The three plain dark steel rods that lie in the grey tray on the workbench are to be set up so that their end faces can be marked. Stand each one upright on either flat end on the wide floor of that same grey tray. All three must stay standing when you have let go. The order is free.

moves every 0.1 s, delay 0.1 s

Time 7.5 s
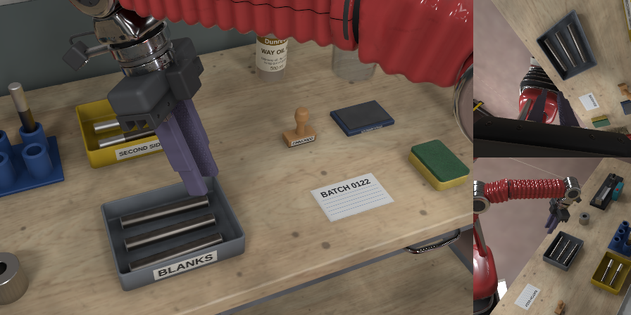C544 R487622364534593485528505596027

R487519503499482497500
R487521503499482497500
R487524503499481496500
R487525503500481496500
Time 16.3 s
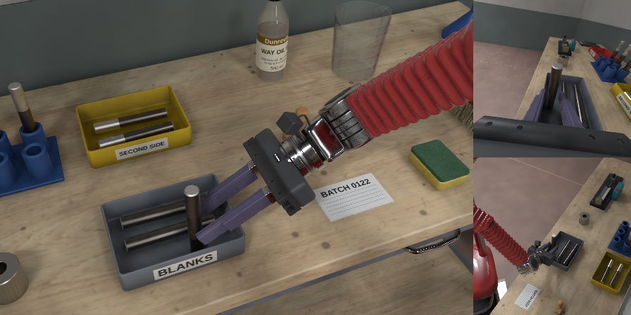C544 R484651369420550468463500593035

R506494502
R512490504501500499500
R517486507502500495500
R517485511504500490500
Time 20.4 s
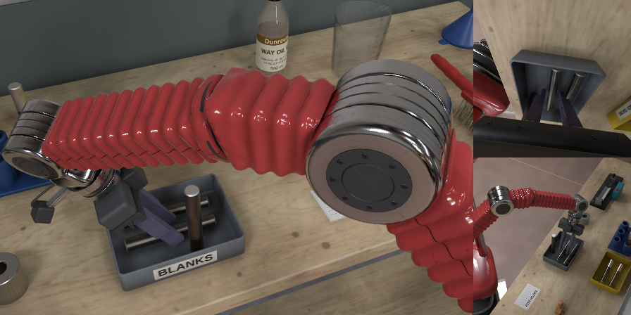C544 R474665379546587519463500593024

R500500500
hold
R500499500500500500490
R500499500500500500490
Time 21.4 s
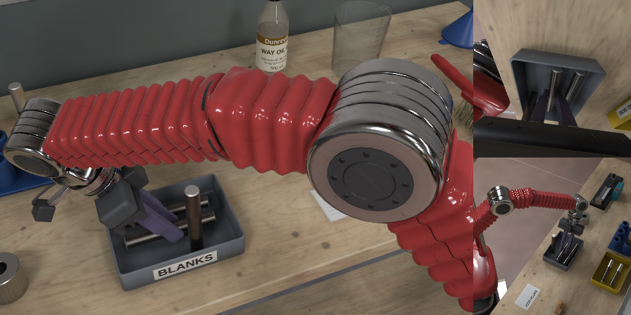C544 R474661379545587518463500593022

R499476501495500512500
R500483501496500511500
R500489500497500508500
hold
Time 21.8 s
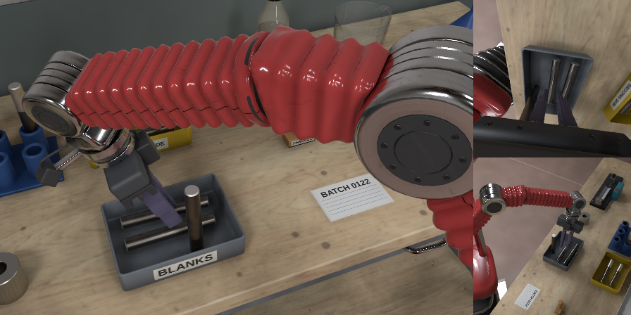C544 R474654379532594513463500593021

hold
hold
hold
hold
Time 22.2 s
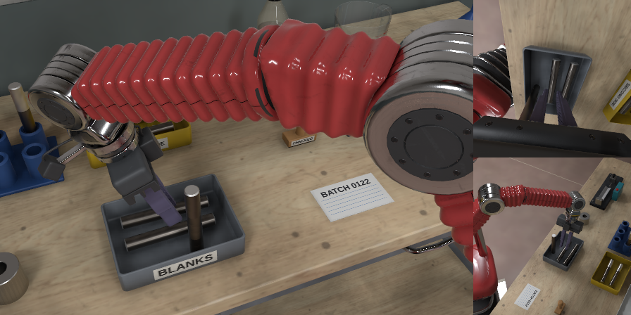C544 R474654379531594512463500593013

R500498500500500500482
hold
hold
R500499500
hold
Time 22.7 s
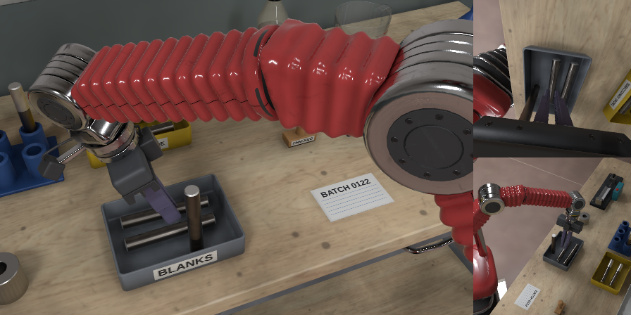C544 R474654379531594512463500593000

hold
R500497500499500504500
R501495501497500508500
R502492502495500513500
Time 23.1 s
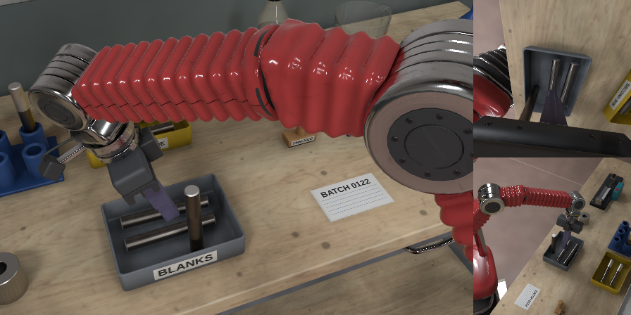C544 R474654379528595511463500593000

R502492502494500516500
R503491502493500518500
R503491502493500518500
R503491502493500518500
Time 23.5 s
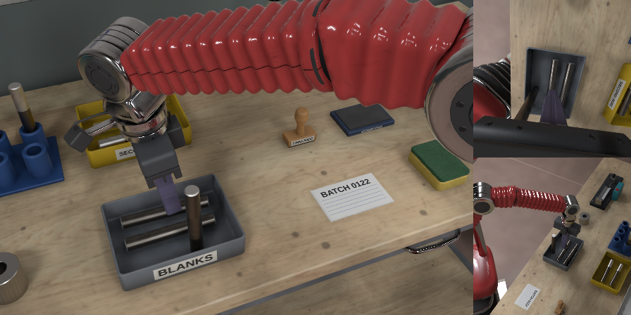C544 R475651380502600501463500593000

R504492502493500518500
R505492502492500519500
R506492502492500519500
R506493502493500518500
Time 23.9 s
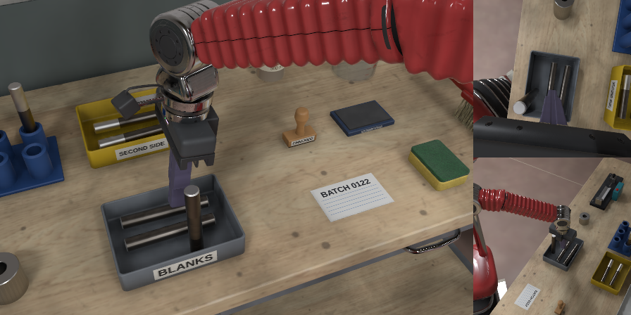C544 R476648381479597491463500593000

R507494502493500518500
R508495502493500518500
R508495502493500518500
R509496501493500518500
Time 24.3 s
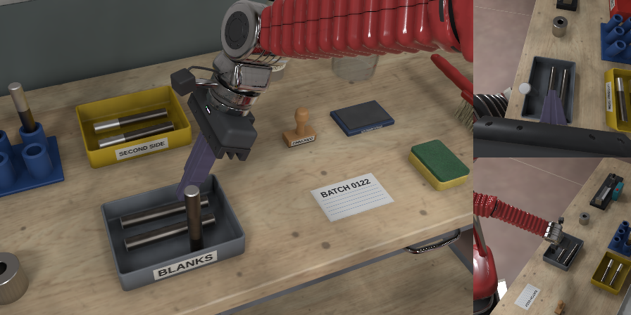C544 R480646382453586481463500593000

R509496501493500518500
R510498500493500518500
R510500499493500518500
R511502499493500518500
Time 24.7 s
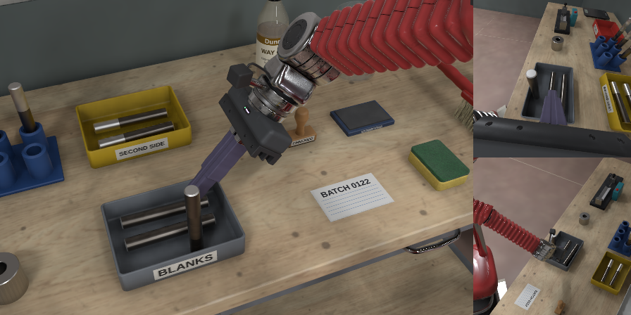C544 R484646382435571474463500593000

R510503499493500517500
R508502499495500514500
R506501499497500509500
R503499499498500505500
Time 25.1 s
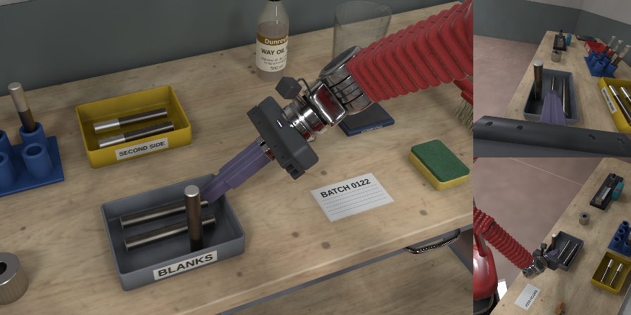C544 R488648382420552469463500593000

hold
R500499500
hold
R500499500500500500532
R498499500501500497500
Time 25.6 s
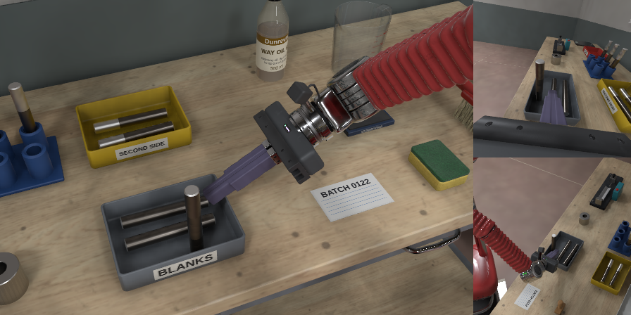C544 R488648382420550468463500593000

R496498501503500493500
R494497503505500489500
R492498504506500485500
R491498503506500483500
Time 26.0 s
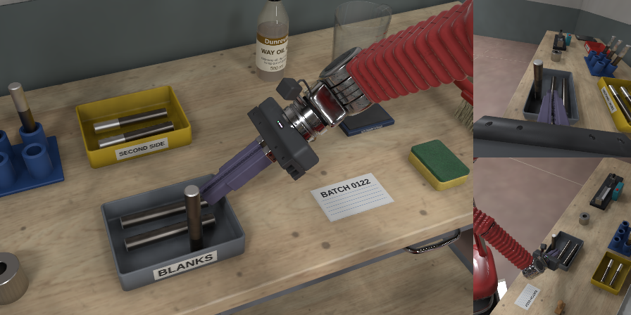C544 R486648383428563471463500593017

R491498502507500482500
R491498501507500482500
R492499500507500483500
R492500499507500483500
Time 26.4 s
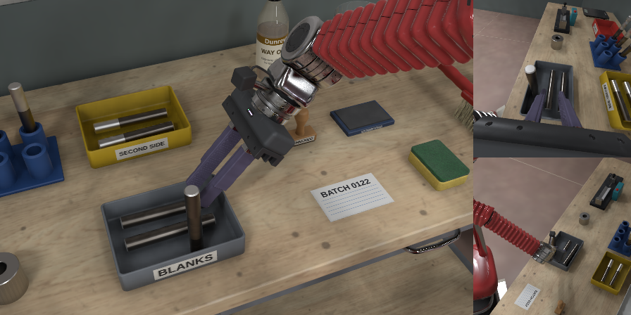C544 R482647383444579477463500593032

R493500499507500483500
R493499498507500482500
R493500498507500482500
R493500497507500483500
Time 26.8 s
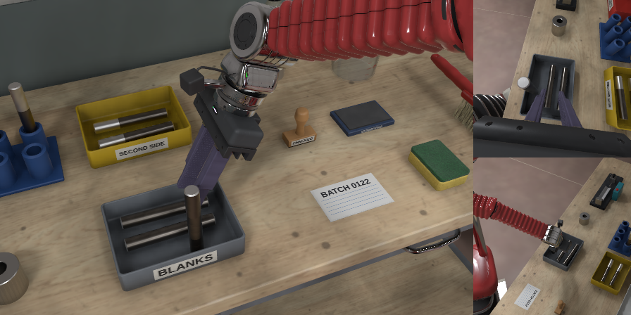C544 R479648383465593486463500593032

R493500497507500483500
R493500497506500483500
R493501497506500482500
R494501497507500482500
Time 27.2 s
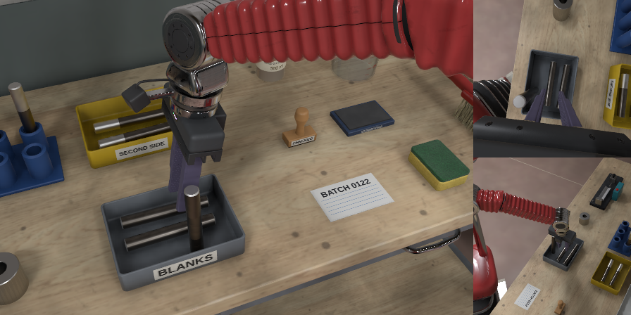C544 R476648382489599495463500593032

R494500497507500483500
R494500497507500483500
R494501497507500483500
R493501496507500482500
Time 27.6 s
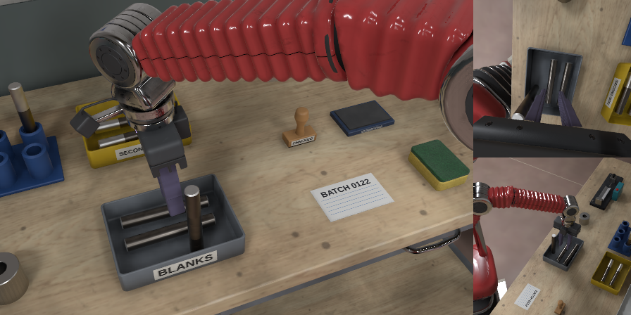C544 R474649380514599505463500593032

R494502495507500482500
R494502495507500483500
R495502495506500485500
R496502496504500488500
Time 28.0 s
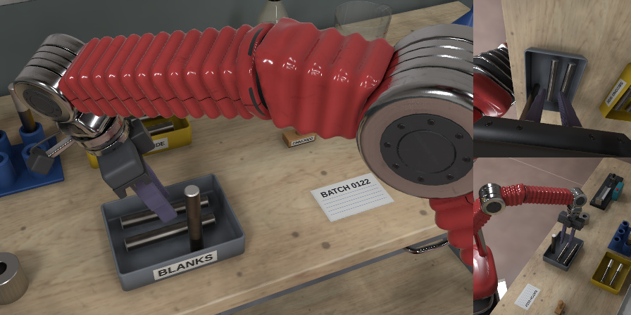C544 R471650378539590516463500593032

R498501497503500492500
R499500499502500495500
hold
hold
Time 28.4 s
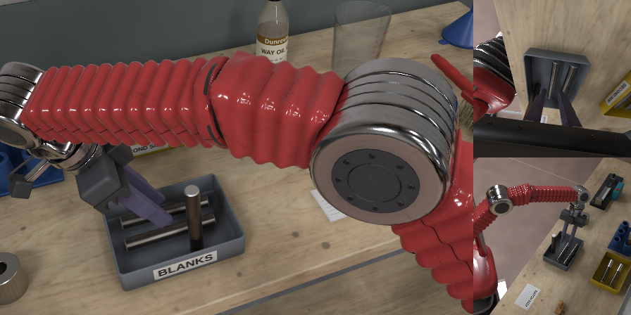C544 R470651377547586519463500593032

hold
R502504501
R504511501
R505516502
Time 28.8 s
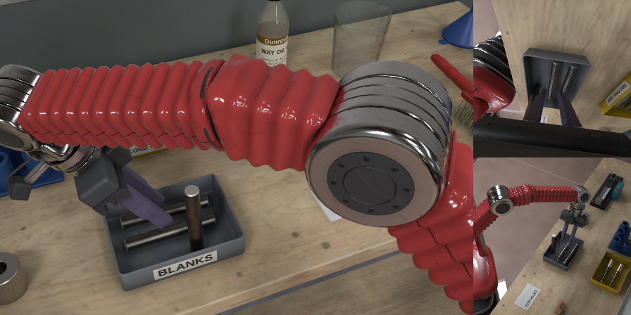C544 R471654378547586519463500593032

R504516502
R504516502
R504515501
R504514501
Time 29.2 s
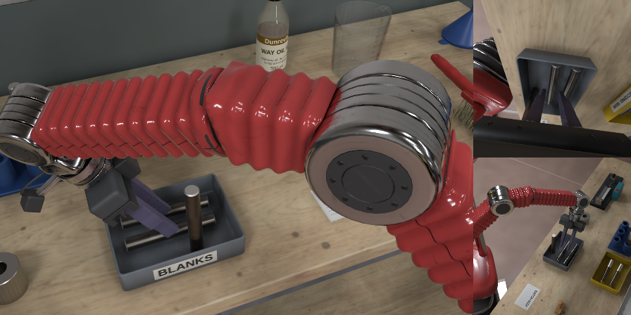C544 R472660378547586519463500593032

R503512501500500500488
R502508501
R501504501
R501501500
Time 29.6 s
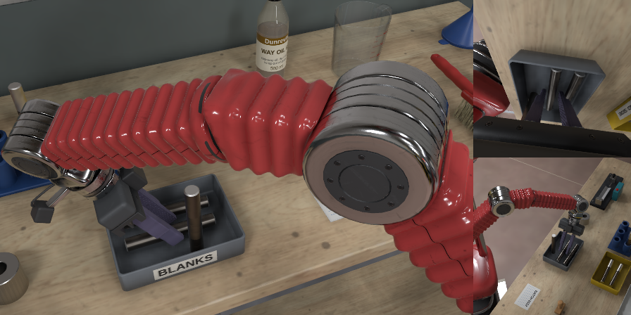C544 R474665379547586519463500593024

hold
hold
R500499500500500500490
R500499500500500500490
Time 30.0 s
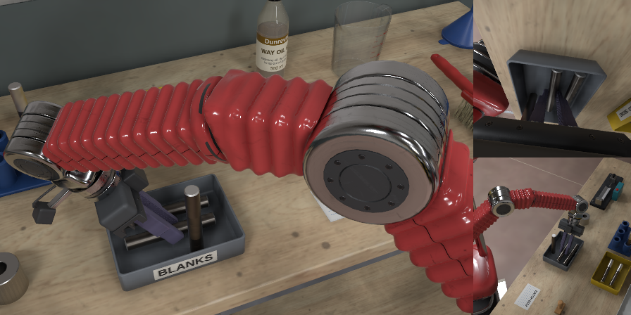C544 R474665379547586519463500593022

R500498500500500500490
R500491500499500501500
R500483500499500502500
R500476501498500507500
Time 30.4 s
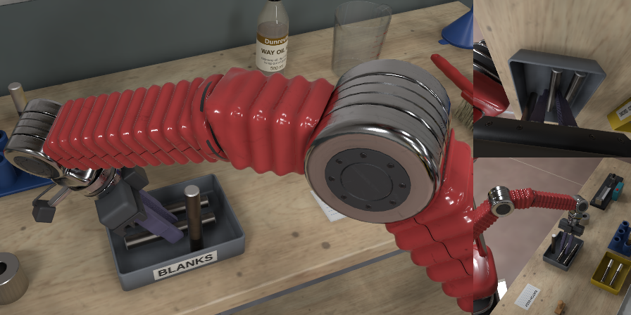C544 R474663379546587518463500593021

R499473501496500511500
R500476501496500511500
R499483500496500509500
R499491500498500505500
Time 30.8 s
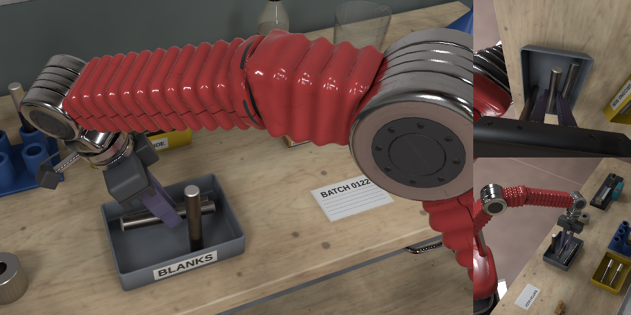C544 R473655379532594513463500593021

hold
R500497500
hold
R500496500500500501500
R500495500498500505500
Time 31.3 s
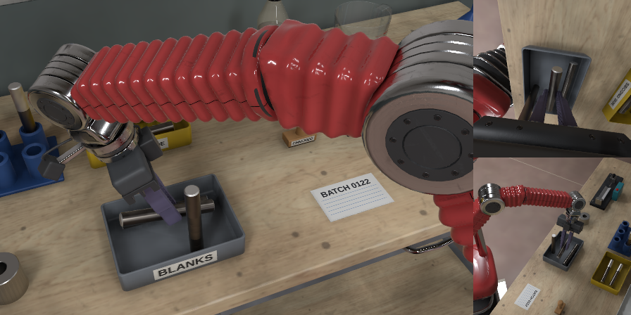C544 R473654379531594512463500593021

R501493501496500509500
R502491502495500513500
R502490502494500516500
R503490502493500518500
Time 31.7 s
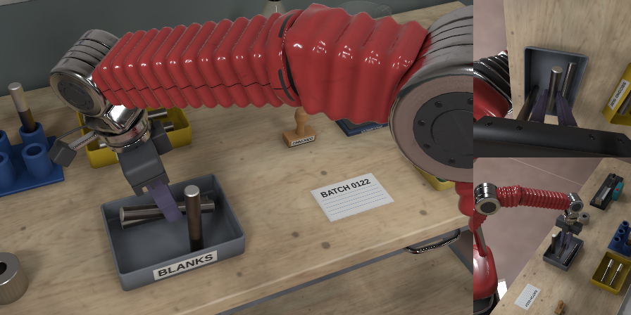C544 R474652380517598507463500593021

R504490502493500518500
R505490502493500518500
R505490502493500518500
R505491502493500518500
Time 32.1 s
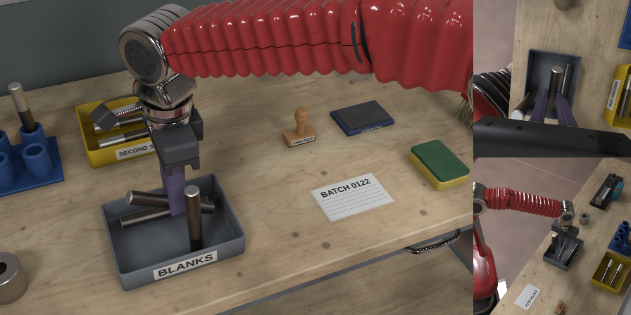C544 R475650381491599496463500593021

R506491502493500517500
R507492502493500517500
R508492502493500518500
R508494502493500518500
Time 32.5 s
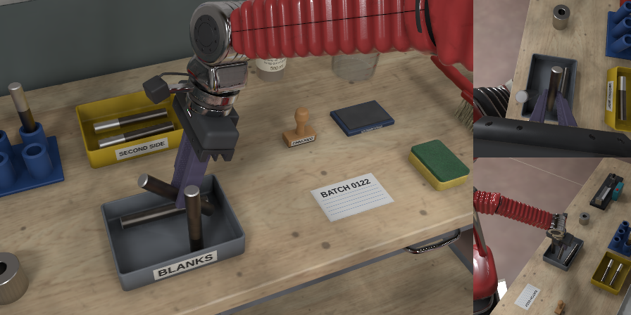C544 R478647381466593486463500593021

R509494502493500518500
R509495501493500517500
R510496501493500518500
R511498500493500518500
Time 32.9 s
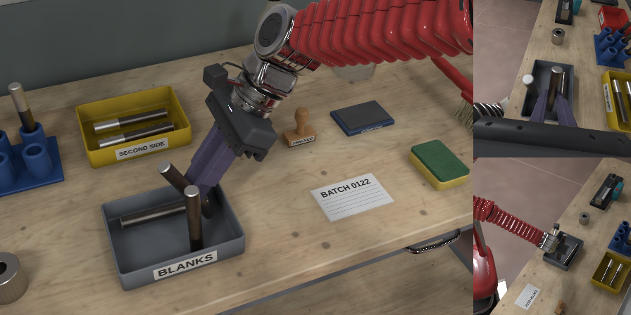C544 R481646382443579477463500593021

R511499500493500518500
R511501499493500517500
R511502499494500516500
R508501499495500513500
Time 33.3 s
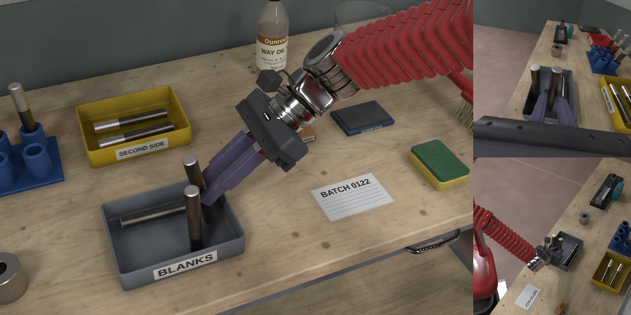C544 R486647382426560470463500593021

R505501499497500508500
R503499499498500504500
hold
hold
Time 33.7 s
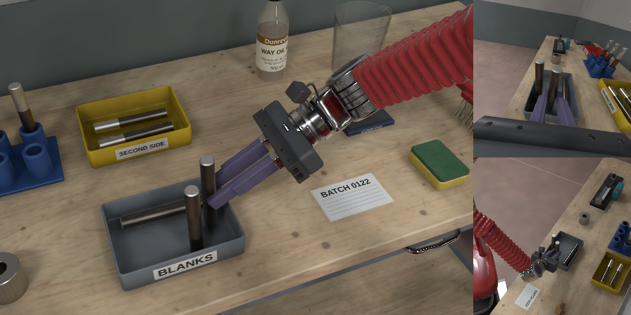C544 R488648382420550468463500593021

hold
R500502500
R500506500
R500506500
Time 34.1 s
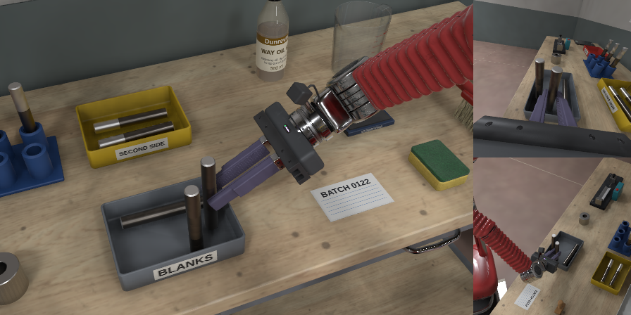C544 R488649382420550468463500593021

R500503500
hold
hold
R500502500501500500514
R500502499501500500512
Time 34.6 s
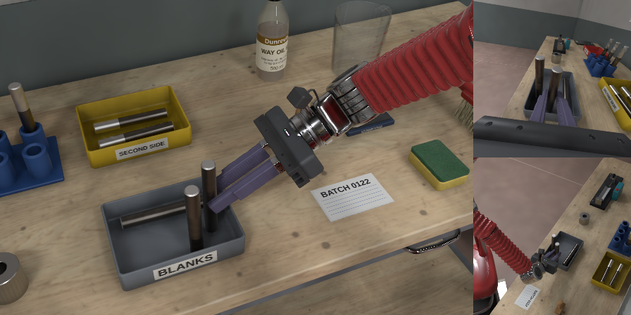C544 R488650382419550468463500593021

hold
R500502500500500499500
hold
hold
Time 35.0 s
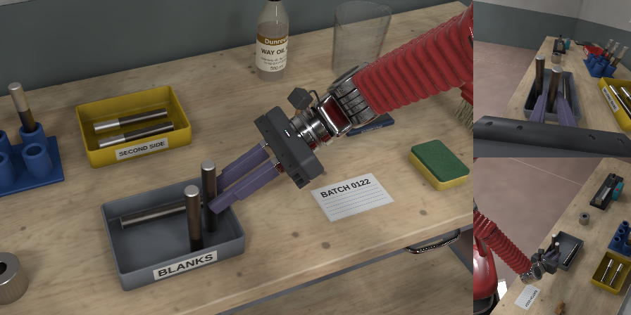C544 R488651382420550468463500593031

hold
hold
R503496501
R509492503
R515487506501500497500
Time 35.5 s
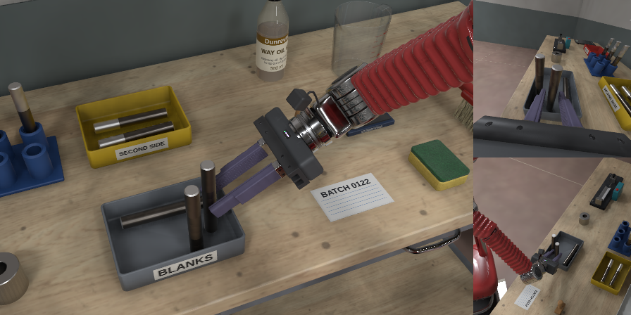C544 R489650382420550468463500593033

R518485509503500493500
R514486513505500488500
R504491518506500484500
R495495520507500482494
